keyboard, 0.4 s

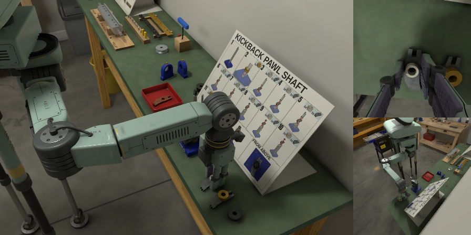R 101 743 576, 0 100 0, 53 0 -85, 27. Base. Camera 761, 0 67 74, 100 0 0

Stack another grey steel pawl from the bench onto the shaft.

> r43 w1 x2
